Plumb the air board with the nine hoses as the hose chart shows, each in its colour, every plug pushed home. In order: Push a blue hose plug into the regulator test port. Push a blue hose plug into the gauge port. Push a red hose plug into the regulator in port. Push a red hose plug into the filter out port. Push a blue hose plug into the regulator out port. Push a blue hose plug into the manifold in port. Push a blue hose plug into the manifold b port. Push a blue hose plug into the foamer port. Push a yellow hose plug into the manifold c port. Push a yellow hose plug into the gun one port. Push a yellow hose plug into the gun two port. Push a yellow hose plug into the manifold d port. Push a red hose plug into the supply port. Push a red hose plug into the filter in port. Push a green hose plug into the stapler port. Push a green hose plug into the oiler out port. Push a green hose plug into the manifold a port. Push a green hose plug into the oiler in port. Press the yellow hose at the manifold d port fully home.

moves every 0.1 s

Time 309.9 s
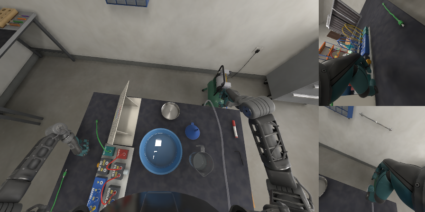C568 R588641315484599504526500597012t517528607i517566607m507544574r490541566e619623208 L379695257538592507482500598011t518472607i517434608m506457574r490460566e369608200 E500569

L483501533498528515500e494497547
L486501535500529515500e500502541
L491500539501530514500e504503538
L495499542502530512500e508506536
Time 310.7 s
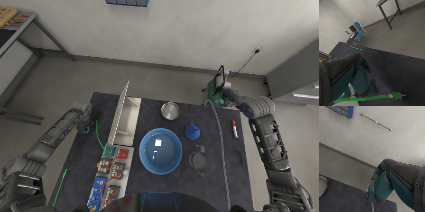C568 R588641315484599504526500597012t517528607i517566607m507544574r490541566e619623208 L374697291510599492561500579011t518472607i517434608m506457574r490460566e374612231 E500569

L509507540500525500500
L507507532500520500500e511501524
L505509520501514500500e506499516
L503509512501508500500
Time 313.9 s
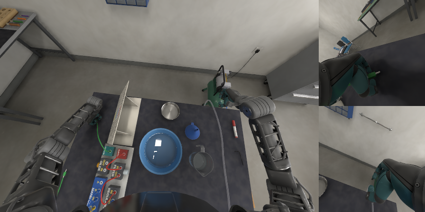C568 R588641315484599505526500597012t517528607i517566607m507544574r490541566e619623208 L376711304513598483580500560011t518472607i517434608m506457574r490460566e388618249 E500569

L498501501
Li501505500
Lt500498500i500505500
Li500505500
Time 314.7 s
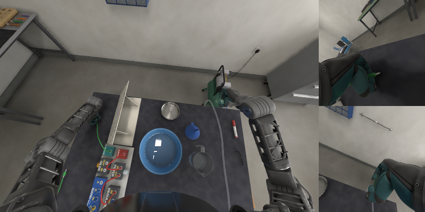C568 R588641315484599505526500597012t517528607i517566607m507544574r490541566e619623208 L376711304513598483580500560002t518466605i519443607m506456572r490460564e388618249 E500569

L500493500t502483492i503516491m500500497r500500497
L500487500m500500497
L500483499m500500497r500500497
L499482499t502483491m500500497r500499497
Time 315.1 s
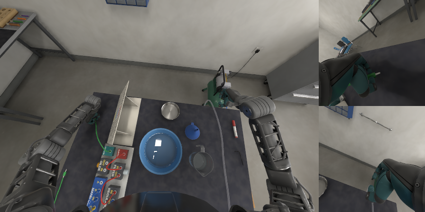C568 R588641315484599505526500597012t517528607i517566607m507544574r490541566e619623208 L376706304513598483580500560001t518466606i519443607m506456569r490460561e385616247 E500569

L499484499
L500490499m500500497r500499497
hold
Li503516490m500500497r500499498
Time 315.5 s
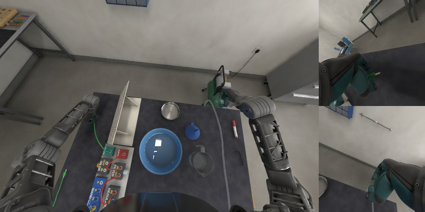C568 R588641315484599505526500597012t517528607i517566607m507544574r490541566e619623208 L376702304513598483580500560001t517466606i519443607m506456565r490459557e383614246 E500569

hold
L500500500500499500500
L499499496500497500500m500499499r500499499
L499498490500494500500
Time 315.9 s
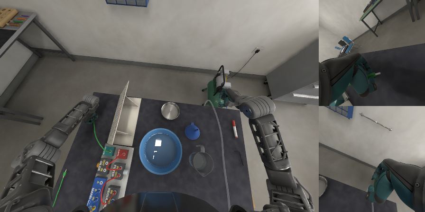C568 R588641315484599505526500597012t517528607i517566607m507544574r490541566e619623208 L376702303513598483579500561001t517466606i519443607m507456563r490458556e383614246 E500569

L498498479499489499500
L499499471497484497500
L500499461495479494500e489500477
L502499455494476492500e487500472
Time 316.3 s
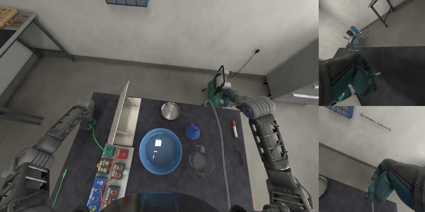C568 R588641315484599505526500597012t517528607i517566607m507544574r490541566e619623208 L376701290522596483561499579001t517466606i519443607m506455563r490457556e378614239 E500569

L505498451494475491500
L507497451494475490500
L511494452494475487500
L515493453495475485500
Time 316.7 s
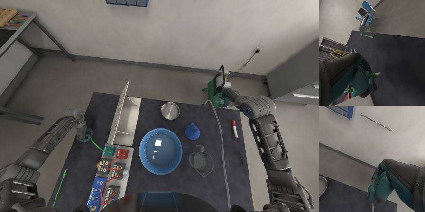C568 R588640315484599505526500597012t517528607i517566607m507544574r490541566e619623208 L380699270542590487530500595001t517466606i519443607m506455563r490457556e371611225 E500569

L517492455496477483500
L518493457497478480500
L520493459498479478500e490484466
L524493461500480478500
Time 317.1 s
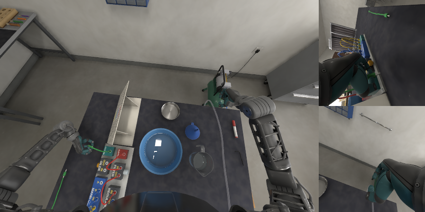C568 R588641315484599505526500597012t517528607i517566607m507544574r490541566e619623208 L388695253566575500500500600001t517466606i519443607m506455563r490457556e365603211 E500569

L527492460502480479500
L529491461503480480500
L534491462503480484500e491468476
L540493464503480488500e489463487
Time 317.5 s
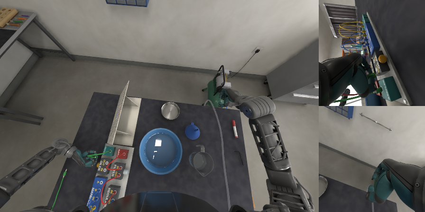C568 R588641315484599504526500597012t517528607i517566607m507544574r490541566e619623208 L402691238579557523472500596001t517466606i519443607m506455563r490457556e362593199 E500569

L541496469502484493500e491468494
L536500475501490497500e496483494
L526503486e501498492
L517506495
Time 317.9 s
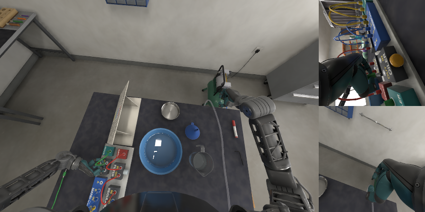C569 R588640311484599504524500597012t517528607i517566607m507544574r490541566e621623205 L416691223577553535458500591001t517466606i519443607m506455563r490457556e361585188 E500569

L508505500
L503503500500500500500
hold
L500500500t504483491
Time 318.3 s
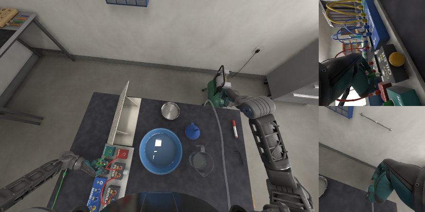C569 R588640311484599504524500597012t517528607i517566607m507544574r490541566e621623205 L417692223577553535458500591001t517466606i519443607m506455563r490457556e362587187 E500569

hold
hold
hold
hold
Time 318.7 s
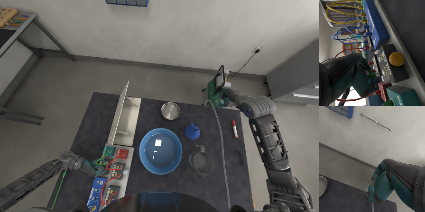C569 R588640311484599504524500597012t517528607i517566607m507544574r490541566e621623205 L417692223577553535458500591001t519466606i519443607m506455563r490457556e362587187 E500569

hold
hold
hold
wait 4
L500502501
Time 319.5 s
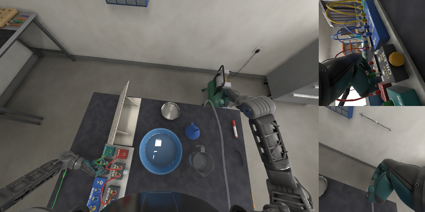C569 R588640311484599504524500597012t517528607i517566607m507544574r490541566e621623205 L417692223577553535458500591001t519466606i519443607m506455563r490457556e362587187 E500569

L500504502
L500505501
L499504500
L498504500
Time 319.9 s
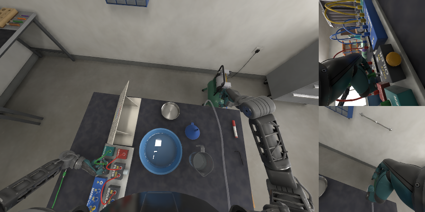C569 R588640311484599504524500597012t517528607i517566607m507544574r490541566e621623205 L417694224577553535458500591001t519466606i519443607m506455563r490457556e363589186 E500569

L498504501
L495503500
L493501499
L493501499
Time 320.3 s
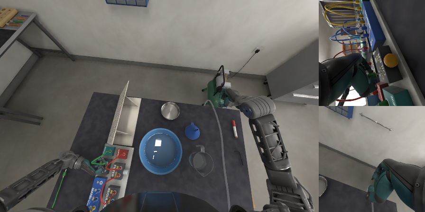C569 R588640311484599504524500597012t517528607i517566607m507544574r490541566e621623205 L415695223577553535458500591001t519465606i519442608m506455563r490457556e363590186 E500569

hold
L497502500t501482489i504519488
hold
hold
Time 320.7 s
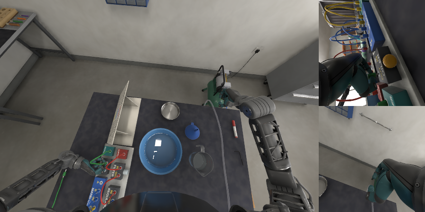C569 R588640311484599504524500597012t517528607i517566607m507544574r490541566e621623205 L415695223577552535458501591001t519465606i518442608m506455563r490457555e364591186 E500569

hold
hold
L499502499
L499504499
L498508499
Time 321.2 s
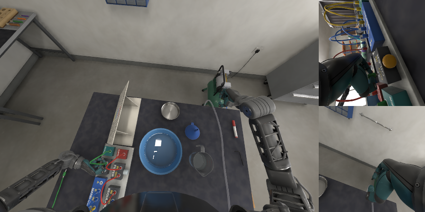C569 R588640311484599504524500597012t517528607i517566607m507544574r490541566e621623205 L415696223577552535458500591001t518465606i518442609m506455563r490457555e364591186 E500569

L497510498
L497510498
L497510498
hold
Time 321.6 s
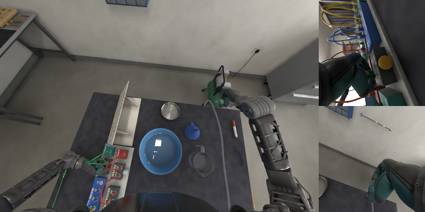C568 R588641315484599505526500597012t517528607i517566607m507544574r490541566e619623208 L414699230578552534460501592001t517465606i518442609m506455563r490457556e363595193 E500569

L498505498
hold
L498504499
L496504500
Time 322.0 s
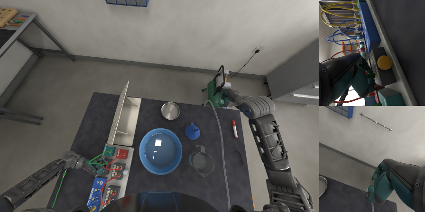C568 R588641315484599505526500597012t517528607i517566607m507544574r490541566e619623208 L414699230578553534460501592001t516465606i518442609m506455563r490457556e363595193 E500569

L495503500
L495504499
L495504498
L496504498
hold
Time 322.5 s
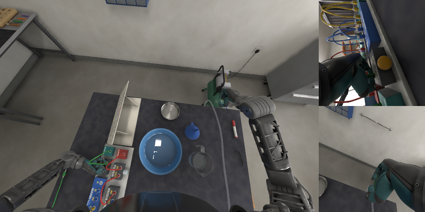C568 R588640315484599505526500597012t517528607i517566607m507544574r490541566e619623208 L413699230578552534460501592001t516465606i518442609m506455563r490457556e363595193 E500569

L497501498
L498498499
L498498500
hold
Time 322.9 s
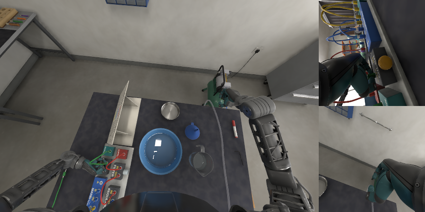C569 R588640311484599504524500597012t517528607i517566607m507544574r490541566e621623205 L415698223577553535458500591001t518465606i518442609m506455563r490457556e365594185 E500569

hold
Lt502483490i504517488m500500501r500500501
Lt501492496i502508494m500501505r500502504
Lt500502500i500496498m500499507r500502508
Lt500506500i499492499m500501509r500500507
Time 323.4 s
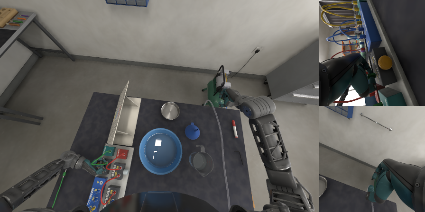C569 R588640311484599504524500597012t517528607i517566607m507544574r490541566e621623205 L415698223577553535458500591003t518466606i518440608m507456568r490459561e365594185 E500569

Lt500507500i499492499m500500507r500501507
Li499494500m500501504r500501507
Lt500502500i500498500m500500502
L501500500i500501500r500500504
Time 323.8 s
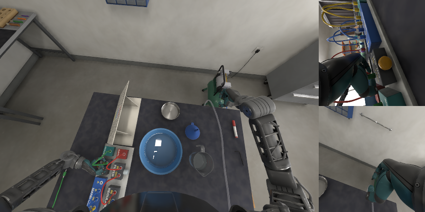C569 R588640311484599504524500597012t517528607i517566607m507544574r490541566e621623205 L414698223577553535458500591012t518472606i517433608m507456574r490460567e365594185 E500569

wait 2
Lr500500501
hold
Lr501500500
L498498498r500500499
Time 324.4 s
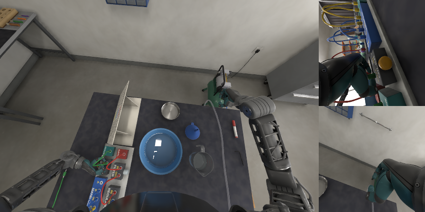C569 R588640311484599504524500597012t517528607i517566607m507544574r490541566e621623205 L414698223577553535458500591011t518472606i517434608m507456574r490460568e365594185 E500569

L493495496
L483492497500499500500
L473492500500497501500r500500499
L466494511499494502500
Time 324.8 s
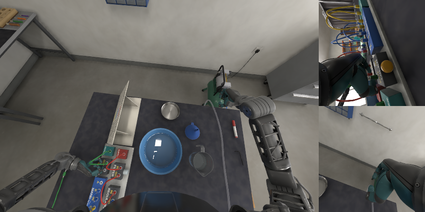C569 R588640311484599504524500597012t517528607i517566607m507544574r490541566e621623205 L408696222576553537457500590011t518472606i517434608m507456574r490460567e363589186 E500569

L462499526498491503500
L461501538497489505500
L464500543497487506500
L470498539496487507500
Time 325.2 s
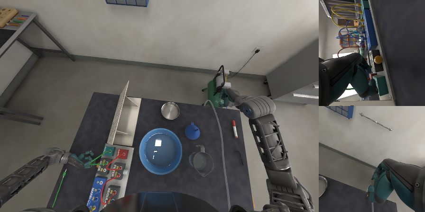C569 R588640311484599504524500597012t517528607i517566607m507544574r490541566e621623205 L392695236567559545444500583011t518472606i517434608m507456574r490460567e363591190 E500569

L477498533495488507500
L484499525495490506500
L490500517496491505500
L495500509498494503500
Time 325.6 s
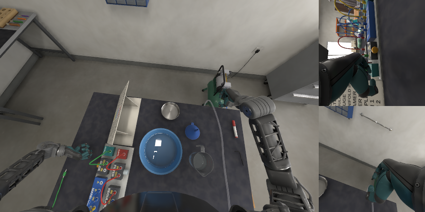C569 R588640311484599504524500597012t517528607i517566607m507544574r490541566e621623205 L384695247554568550432500574011t518472606i517434608m507456574r490460567e362591192 E500569

L498500504
hold
hold
hold
hold
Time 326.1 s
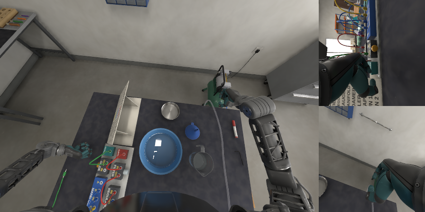C569 R588640311484599504524500597012t517528607i517566607m507544574r490541566e621623205 L384695248553568551431500572011t518472606i517434608m507456574r490460567e362590193 E500569

hold
R500496500e500495499 L500496500e501496499
R500488500e500487499 L500488500e501489499
R500480500e500479500 L500480500e500480499
R500474500e501477501 L500474500e499473500
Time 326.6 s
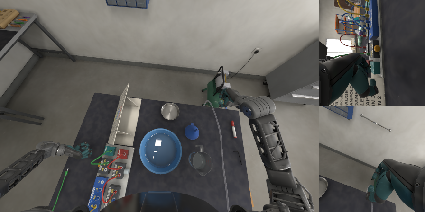C569 R592641314484599504525500597012t517528607i517566607m507544574r490541566e624624207 L387696253553568550431500573011t518472606i517434608m507456574r490460567e365591198 E500569

R500471500e501476502 L500471500e497469501
R500473500e501477502 L500473500e498472501
R500478500e500478500 L500478500e500478500
R500480500e500479499 L500480500e501481500
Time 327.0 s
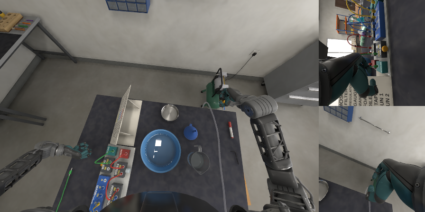C569 R588639312484599504525500597012t517528607i517566607m507544574r490541566e621623206 L383694250553568550431500572011t518472606i517434608m507456574r490460567e361589195 E500569

R500479500e500478500 L500479500e500479500
R500481500e499479499 L500481500e501481500
R500487500e498482498 L500487500e503489499
hold
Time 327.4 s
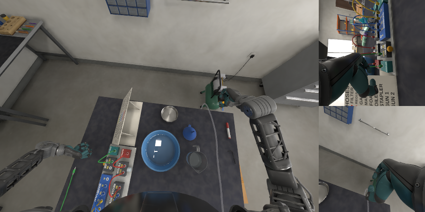C569 R587643314484599504524500597012t517528607i517566607m507544574r490541566e621626208 L384698251552568551430500572011t518472606i517434608m507456574r490460567e362593195 E500569

hold
hold
hold
hold
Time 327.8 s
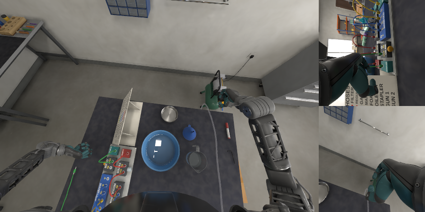C569 R583644313484599504525500597012t517528607i517566607m507544574r490541566e615626206 L378698251553568550431500572011t518472606i517434608m507456574r490460567e357594195 E500569

B500500503
R500500500 B500500513
B500500528
B500500544
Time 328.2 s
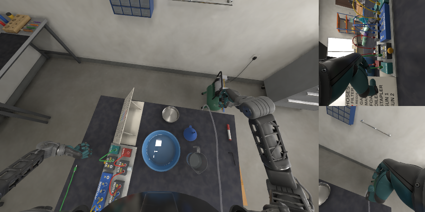C568 R586640315484599504524500597012t517528607i517566607m507544574r490541566e619623209 L382695252553568551431500572011t518472606i517434608m507456574r490460567e361590197 E500569

B500500557
B500500567
B500500574
B500500577
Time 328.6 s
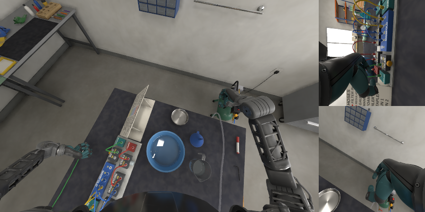C569 R581639316484599504522500597012t517528607i517566607m507544574r490541566e616621211 L378693249552568552429500571011t518472606i517434608m507456574r490460567e358589193 E500569

B500500575
B500500570
B500500561
B500500549
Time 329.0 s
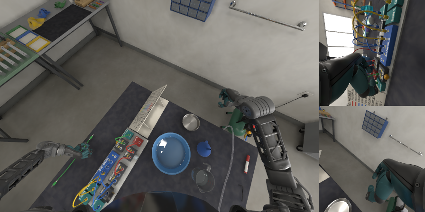C569 R585644314484599504524500597012t517528607i517566607m507544574r490541566e618626211 L381698250552568551430500572011t518472606i517434608m507456574r490460567e360594192 E500569

B500500534
B500500518
hold
hold
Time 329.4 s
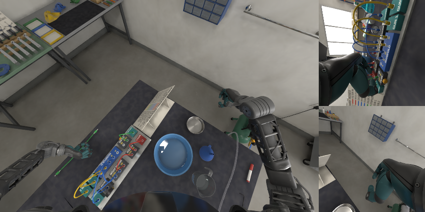C568 R587640315484599504524500597012t517528607i517566607m507544574r490541566e619622208 L382695252553568551431500572011t518472606i517434608m507456574r490460567e361590197 E500569

hold
hold
hold
hold
L500501501499498501500
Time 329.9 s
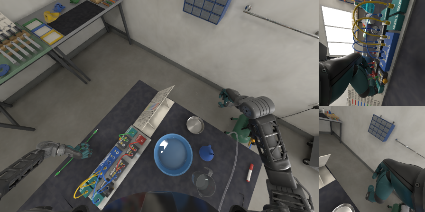C568 R587640315484599504524500597012t517528607i517566607m507544574r490541566e619623208 L382695252553568551431500572011t518472606i517434608m507456574r490460567e361590197 E500569

L499503503497495501500
L498506505496492502500
L497508506494489503500
L497510507492485503500e503506495
